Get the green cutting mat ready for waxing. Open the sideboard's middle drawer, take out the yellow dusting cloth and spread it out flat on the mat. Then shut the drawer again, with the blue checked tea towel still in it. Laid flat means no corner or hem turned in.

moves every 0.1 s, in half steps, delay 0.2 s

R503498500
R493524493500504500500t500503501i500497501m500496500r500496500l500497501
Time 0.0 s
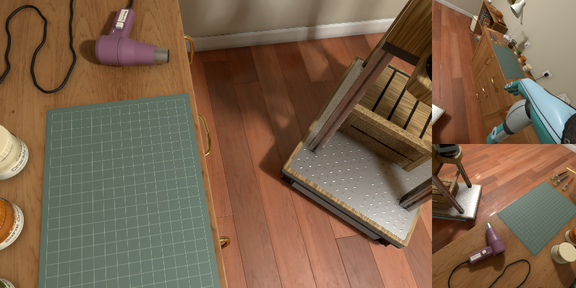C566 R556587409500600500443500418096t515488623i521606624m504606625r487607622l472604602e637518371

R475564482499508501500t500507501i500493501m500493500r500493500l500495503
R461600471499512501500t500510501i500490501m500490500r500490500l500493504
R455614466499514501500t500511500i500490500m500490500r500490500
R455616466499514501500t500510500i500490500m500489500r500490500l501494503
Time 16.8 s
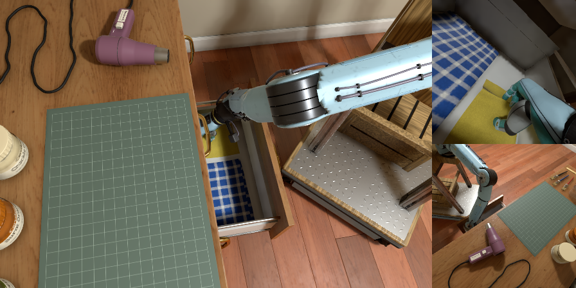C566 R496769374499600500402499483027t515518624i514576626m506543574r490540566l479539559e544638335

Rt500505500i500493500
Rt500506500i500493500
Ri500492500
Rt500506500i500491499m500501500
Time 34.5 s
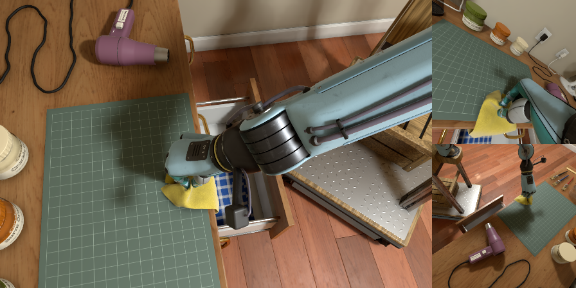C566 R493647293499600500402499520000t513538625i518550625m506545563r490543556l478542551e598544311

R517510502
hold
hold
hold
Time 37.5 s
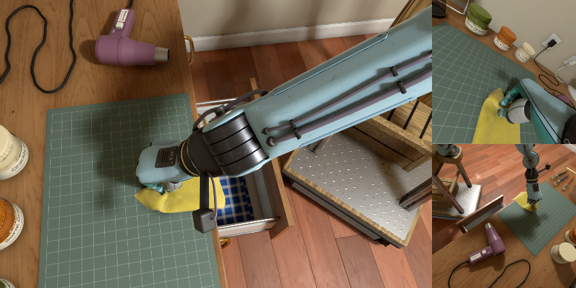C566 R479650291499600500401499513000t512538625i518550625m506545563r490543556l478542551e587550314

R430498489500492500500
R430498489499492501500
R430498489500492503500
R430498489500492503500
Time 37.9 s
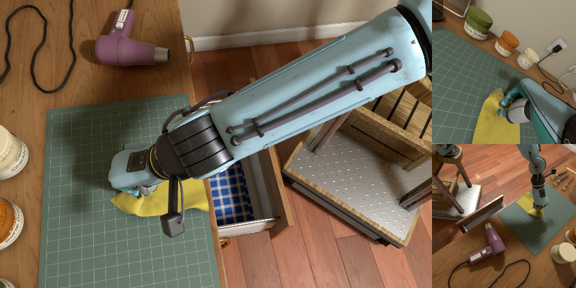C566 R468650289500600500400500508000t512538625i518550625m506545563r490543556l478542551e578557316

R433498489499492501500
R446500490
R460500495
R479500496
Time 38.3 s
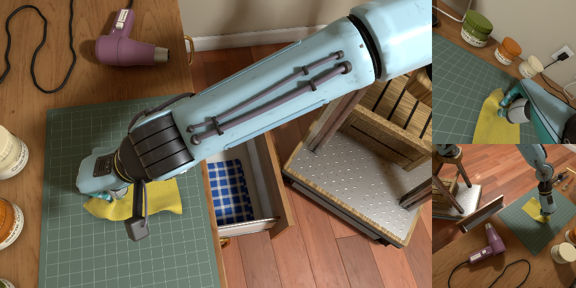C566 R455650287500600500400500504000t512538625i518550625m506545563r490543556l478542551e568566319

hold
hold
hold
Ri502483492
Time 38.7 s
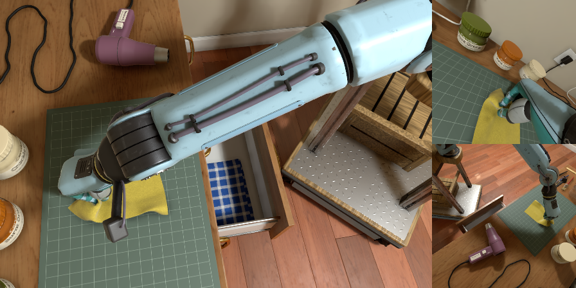C566 R450650286500600500400500503000t512538625i518550625m506545563r490543556l478542551e564571320

Rt504511496i500494497m500499502r500499502l500499501
Rt503489500i498516502m500499506r500498505l501499503
Rt503473500i498531501m500497509r500496507l501498507
Rt503471500i498534500m500499508r500498507l500499504
Rt501479499i498530498m500499504
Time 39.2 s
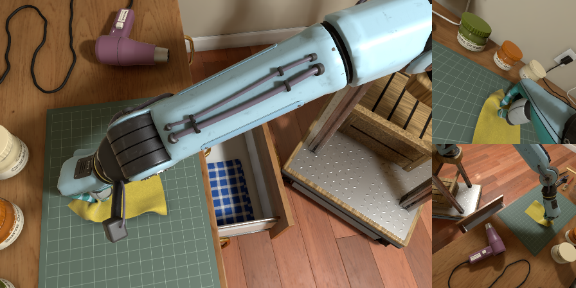C566 R450650286499600500400499503000t514535625i517555625m506544567r490542559l478541553e564571320

Rt500493499i499519497m500501503r500501503l500500502
R503498500t500499499i500511497r500500502
Ri500501500
Ri500493502l501500501
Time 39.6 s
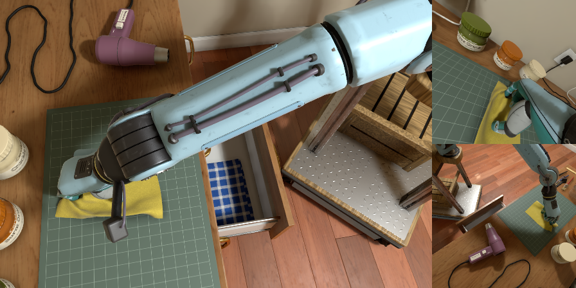C566 R450650286499600500400499503041t515510624i515590624m506543574r490540565l478540557e564571320

Rt500503500l501499501
Rt501509500i501488501m500500499r500500499
Rt501518498i502482499m500500497r500500497l500500498
Rt501523496i502476497
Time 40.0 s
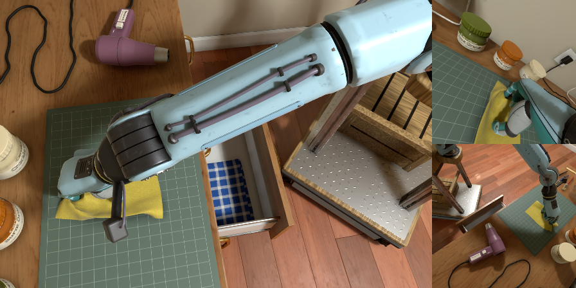C566 R450650286499600500400499503038t515512624i515586625m506543574r490540566l479539559e564571320

Rt501515498i501485498m500500497r500500497l501500497
Rt499489502i498508501m500500502r500500502l500500502
Rt499480503i498517502r500500502l500500502
Rt499481502i499518502l500500502
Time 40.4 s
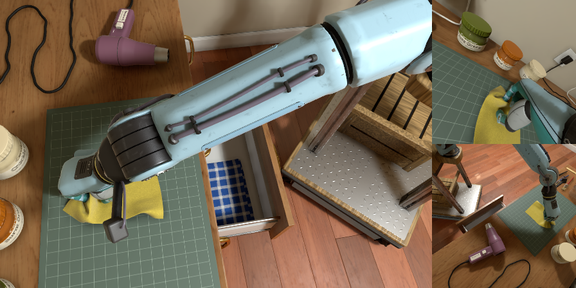C566 R450650286499600500400499503006t516533621i516564623m507543571r490540563l479539556e564571320

Ri500513500r500501501l500500501
Ri500509500
Ri500505500r500500501
hold
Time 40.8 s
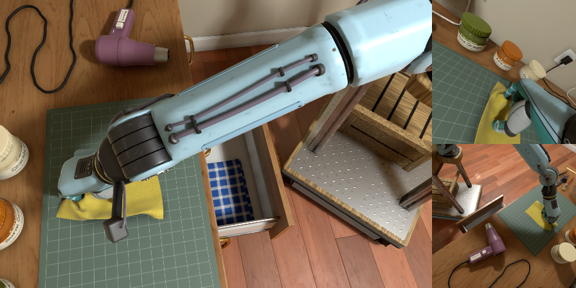C566 R450650286499600500400499503037t515512624i515585625m506543574r490540566l479539559e564571320

Rt500499500i500499500
hold
Ri500497500
hold
R501494501i500496500
hold
R503492500
R503486500
R503478500
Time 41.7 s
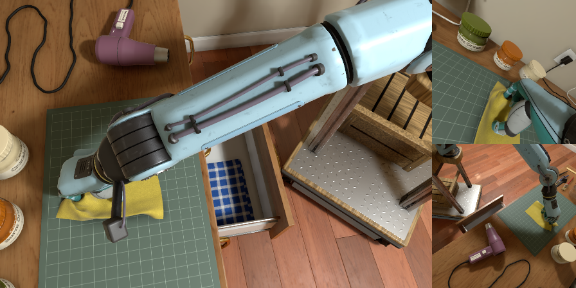C566 R450650286499600500400499503038t515510624i515584625m506543574r490540566l478539559e564571320

R506462503
R510444504
R529432511500496500500
R551430521500490500500e542422534
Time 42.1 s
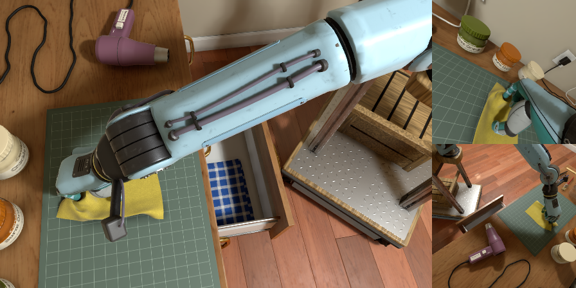C566 R450648286499600500400499503038t515510624i515583625m506543574r490540566l478539559e565570320

R579432536501484499500e559400551
R595436546501480499500
R605442550501476499500
R607444550500476500500
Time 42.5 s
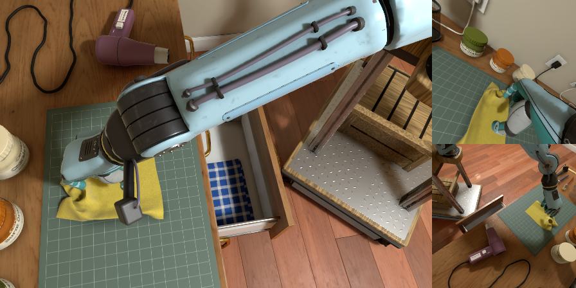C566 R457636289499600500400499498038t515510624i515583625m506543574r490540566l478539559e571558325

R585458542500482500500
R550474523
hold
hold
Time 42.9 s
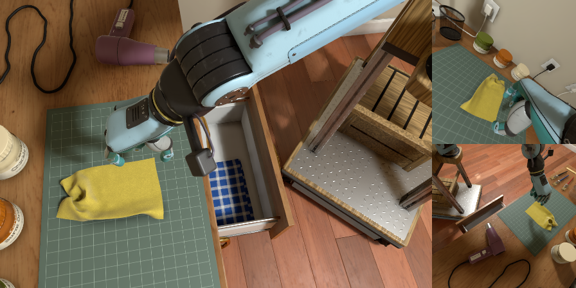C566 R474627297499600500401499485038t515510624i515583625m506543574r490540566l478539559e585541336

hold
hold
hold
R487502496504484504500t500501500i500497500
R474506492506470508500t500504500i500495500
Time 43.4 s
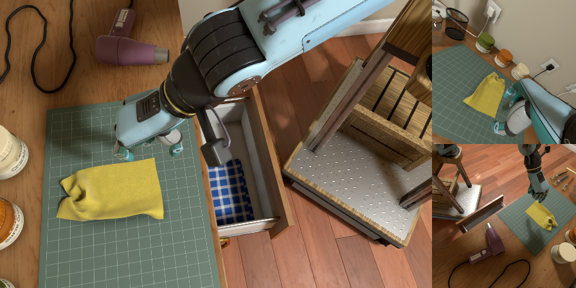C566 R477626298500600500401500483038t515510624i515583625m506543574r490540566l478539559e587539338

R463512490507460513500i500495500
R462510488509456514500t500504500i500495500
R463512487509456514500t500504500
R462510488509456514500t500504500
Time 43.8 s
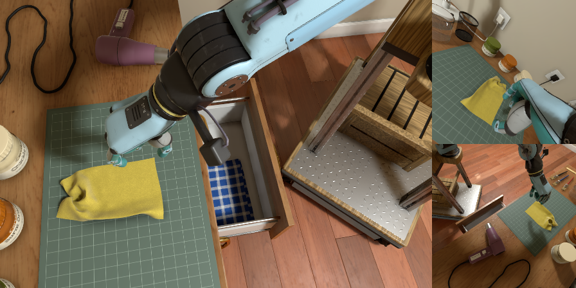C566 R472628297495600504406496467032t515514624i515578625m506543574r490540566l478539559e583541341

R462510488509456514500i501496500
R462510488509456514500t501512498i501486498m500500498r500500498l500500498
R463512490509456514500t501500500i500499500m500500501r499500500l501500500
R463512490509456514500t500498500i499505500m500500501r500500501
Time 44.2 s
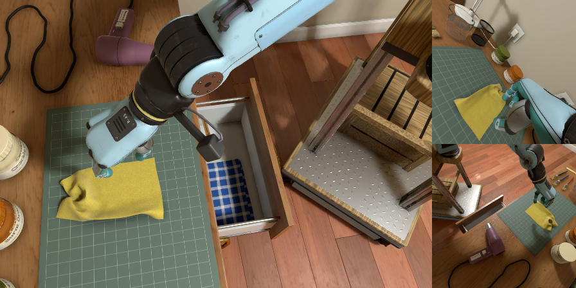C566 R464630295485599507419492442025t515518624i515573625m506543574r490540566l478539559e574546348

R463512490507456515500r500500501l500500501
R462510488507456515500
R462510488507458513500
R462510488507458513500
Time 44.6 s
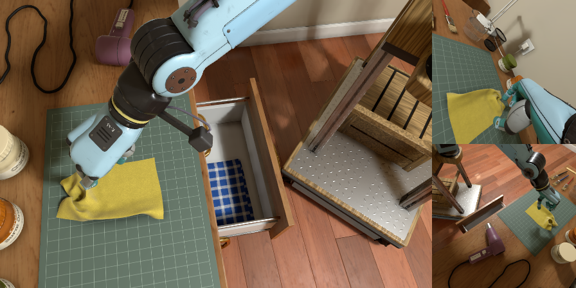C566 R457633292475596508438490422025t515519624i515575625m506543574r490540566l479539559e565555356

R463512490509456514500
R463512490509456514500
R462510491509456514500
R462510488509456514500
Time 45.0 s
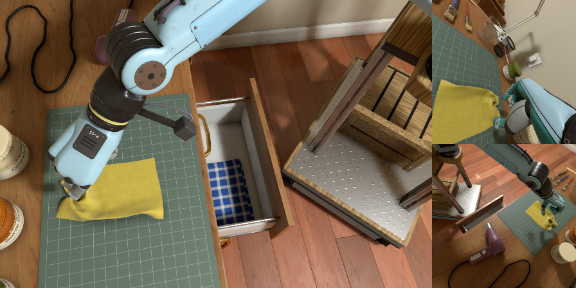C566 R450635290467594506458490410026t515518624i515575625m506543574r490540566l478539559e556567363

R462512491509456514500
R463512490509456514500
R466514492509456514500
R472518492507460513500
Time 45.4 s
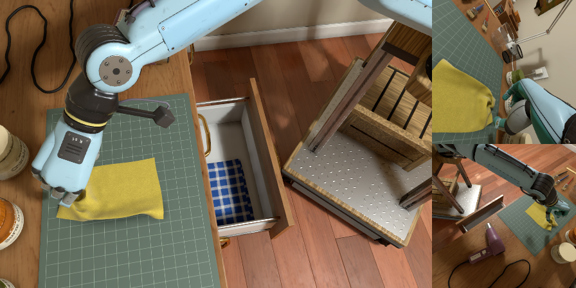C566 R442637288458591500487494401026t515518624i515575625m506543574r490540566l478539559e548581363

R479530496504472510500
R486540495
R491542497
R499540499
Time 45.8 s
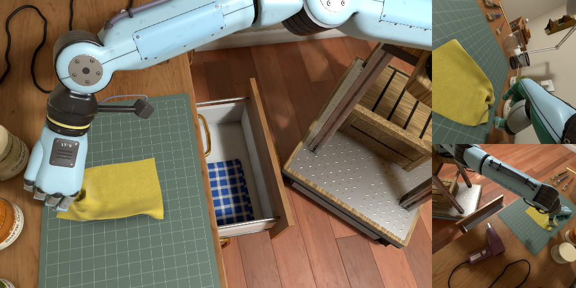C566 R436641287452588494509498400026t515518624i515575625m506543574r490540566l478539559e543596356

R501534501
R501526501
R501516501
hold
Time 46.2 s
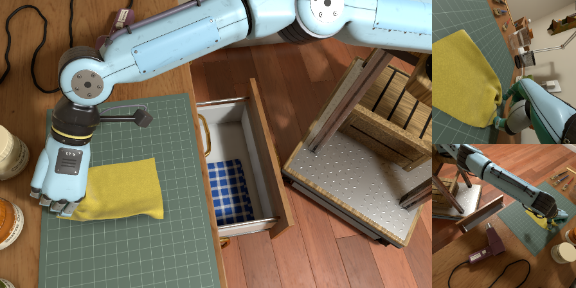C566 R436649287452587494510498401026t515518624i515575625m506543574r490540566l478539559e542601355

hold
R503500500
Rt501500501
Rt500492500i506508500
Rt497478501i506516501
R501500501500500500500t497474500i505512501
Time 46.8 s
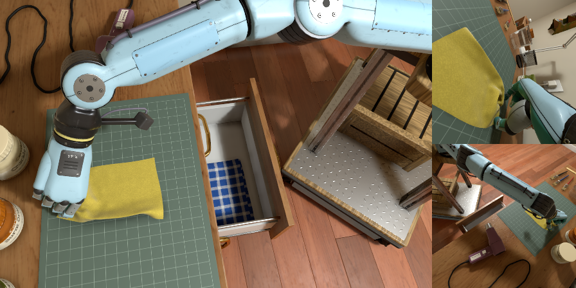C566 R436650287452587494510498400026t514518624i515576625m506543574r490540566l478539559e542601356

Rt497479497i507513500
Rt499492498i508513499
Rt500500499i509513499
Rt501503501
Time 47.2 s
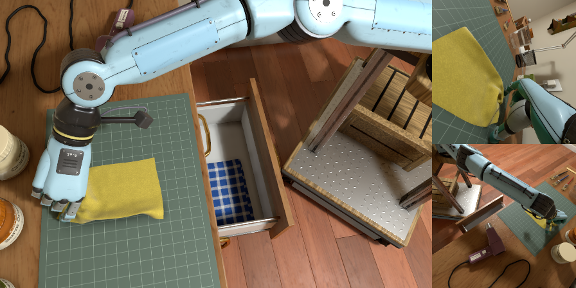C566 R435650287452587493509498400059t511492624i521589626m506543574r490540566l478539559e541601356

Ri503505500
Rt500501501i498501501
Ri494498501
Ri492498500
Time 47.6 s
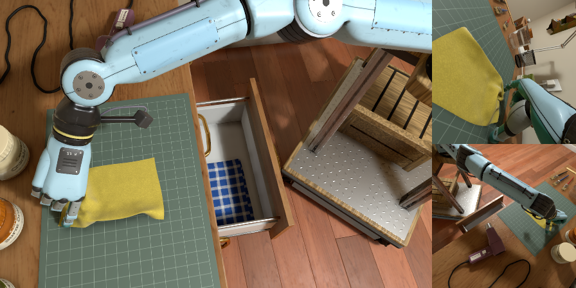C566 R435650287452587493509497400062t511494624i525598626m506543574r490540566l478539559e541601356

Rt500501500i492501499
Ri499503499
Rt500499500i504503500
hold
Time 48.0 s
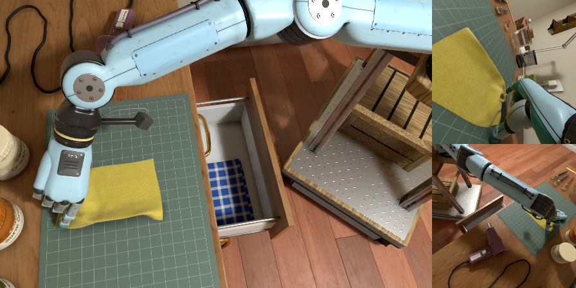C566 R435651287452587493510498401061t511495625i515599625m506543574r490540566l478539559e541602356

Ri504500500
hold
R503496500t504500500i496497500
R503488500t504503500i496494500
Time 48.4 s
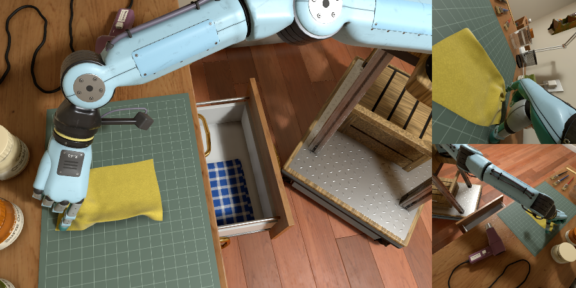C566 R435650287452587494510498400064t511493624i519602625m506543574r490540566l478539559e541602356

R503476500t503507500i497490500
R504466498t501509500i499490500
R504468496t500510500
R504478493497500500500t500509500i500494500
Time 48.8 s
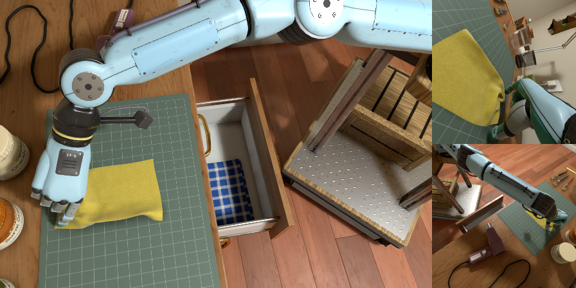C566 R436648287452587494510498400054t515499625i515593625m506543574r490540566l478539559e542601355

R504488490494502500500t500504500i500495500
R505500491494502500500t500503500
R505510491494502500500t500508500i500490500m500500499r500500499
R504518496t500499500i500499500m499500500r500501500
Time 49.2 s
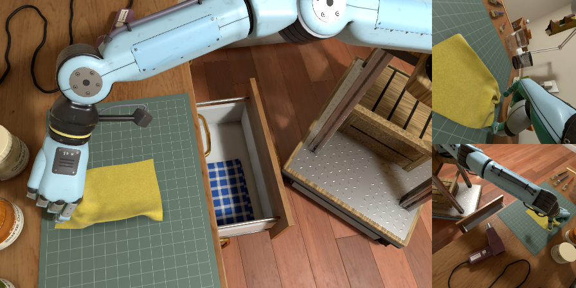C566 R436646285452587492509496400042t515508625i515585625m506543574r490540566l478539559e542600354

R503522497t500501500i500498500
R503520500t500498500i500504500
R503518500
R503512500m501500500r500499500
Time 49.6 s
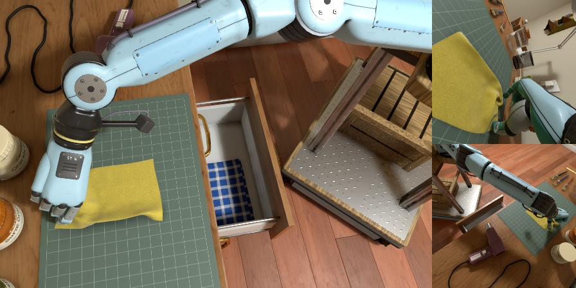C566 R436649284452587491509495401037t515510625i515582625m506543574r490541566l478539559e542601356

hold
Rt503499500
hold
Rt504499500
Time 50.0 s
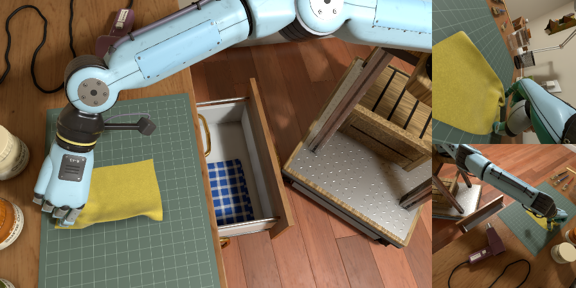C566 R436650284452587492508495400039t512510624i515584625m506543574r490540566l478539559e542601356

Rt503491500i506508500
Rt501486501i505505501
Rt501493502i504504501
Rt502498502
Rt500497500i502498502
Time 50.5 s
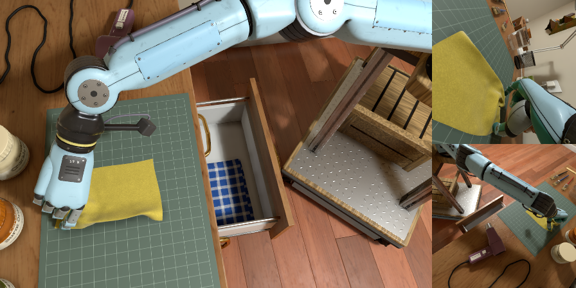C566 R436650284452587492508495400042t512508624i518588625m507543574r490540566l478539559e542601356

Rt500494498i503497502
Rt500487496i504497502
Rt502491498i505503500
Ri505510498
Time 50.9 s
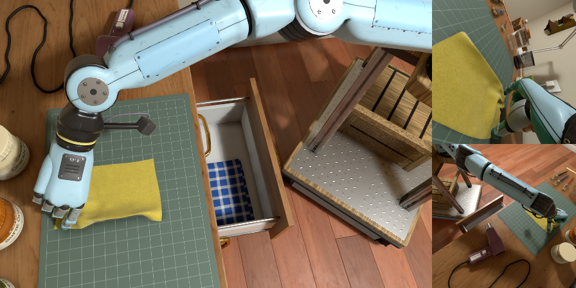C566 R436650284452587491509494401053t511498625i520590627m507543574r490540566l478539559e542601357

Rt502500501i505518496
Ri504519495
Ri502515495
Rt502503501i498503499
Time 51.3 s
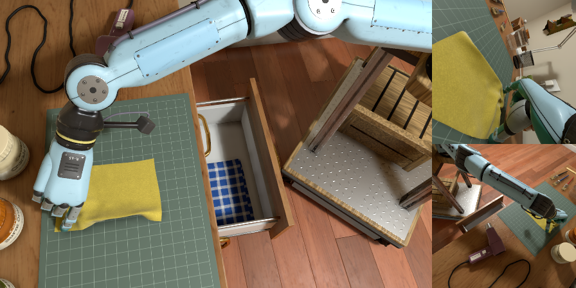C566 R436650284452587490508493401067t512489623i523598626m507543574r490540566l478539559e541601357

Rt504505502i497495502
Rt505508503i497493503
Rt506510503i499495502
R503500500t507510503
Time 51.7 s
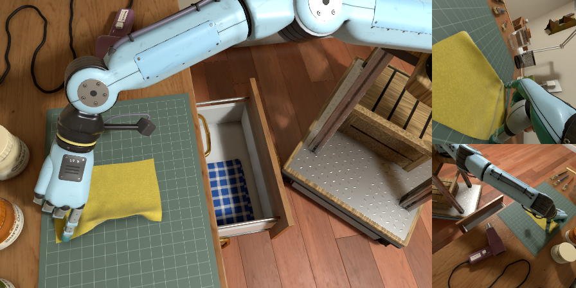C566 R436651284452587491508495400073t510488623i522609623m507543574r490540566l478539559e541601357

Rt508509503i500498501
R504498498t508505502
Rt508501500
R504498498t508497499
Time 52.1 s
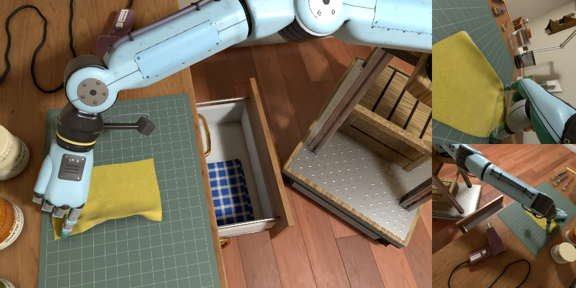C566 R436651284452587492508495400065t512494624i521605625m507543574r490540566l478539559e542601356

Rt508493498
R503498500t507490497
R503496500t505495498
R503494500t501498498
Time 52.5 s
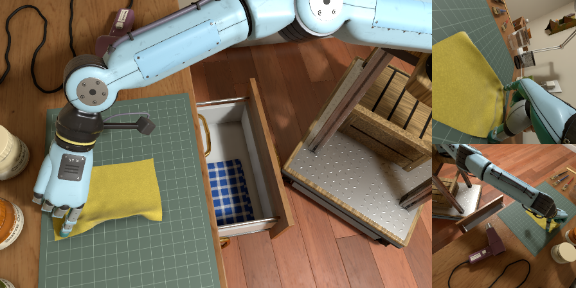C566 R436650284452587492509495400066t515492624i521603625m507543574r490540566l478539559e542601356

R503488500t497502501
R503478500t496503502
R503462500
R504448501t498503501
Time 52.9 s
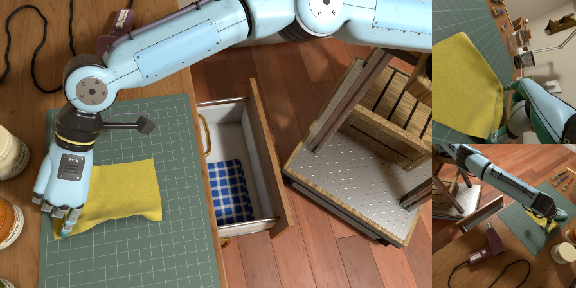C566 R436650284452587491509495401072t517487622i521603625m507543574r490540566l478539559e542601356

R516434512503498494500
R530426529504494490500
R551426548507490484500
R562434559509490481500e514444552
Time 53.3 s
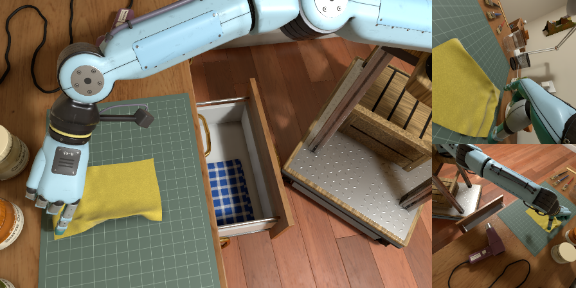C566 R437642284453588491509495401068t513490624i521603625m507543574r490540566l478539559e542597355

R551454545507492484500
R529476525
R512492508501498496500
hold
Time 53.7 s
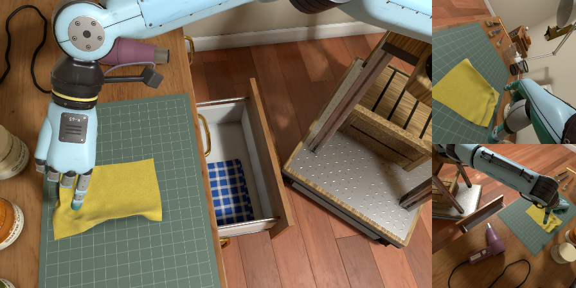C566 R445632292460592493513498401068t513490624i521603625m507543574r490540566l478539559e545588363

R503496500
R503498500500502500500t502502500i494496500
R506500500497514497500t502505501i494493501
R509502503496530493500t501508500i495493500
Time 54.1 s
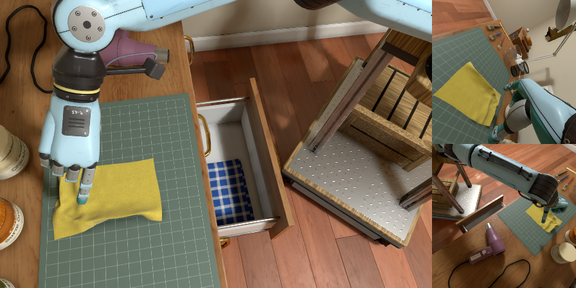C566 R447631294463593493515498401068t513490624i521603625m507543574r490540566l478539559e545588363

R513502504493542490500i498495500
R513504504493546490500t500504500i500496500
R513504504493546490500i500499500
R513506504493544490500t501512501i501489501m500500499r500501499l501500499
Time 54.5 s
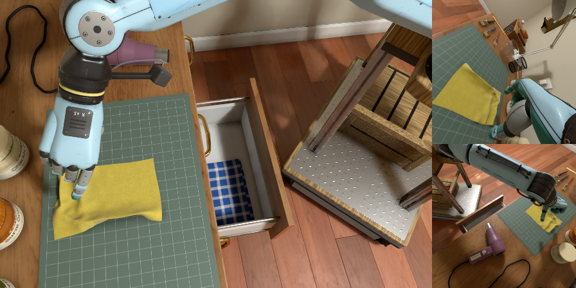C566 R448632294466594496500496400056t515498624i515595626m507543574r490540566l478539559e547583367

R514504502493544490500t500502500i500499500m499500500r500501500l501500500
R513504504491544492500t500503500i500498500
R513504504491546492500t500497499i500503499m500500501l500500501
R513504504493546490500
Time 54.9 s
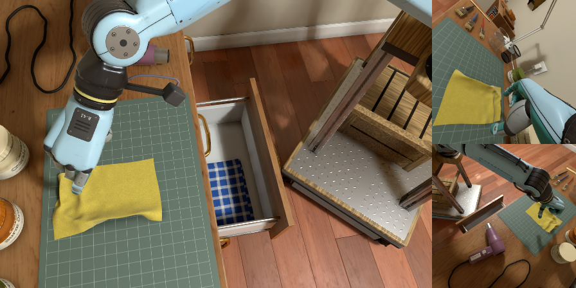C566 R450633295471596501473493404045t515506625i515588626m506543574r490540566l479539559e551575369

R511504503493546490500
R511504503493546490500
R513504504493544490500
R513504504494544492500
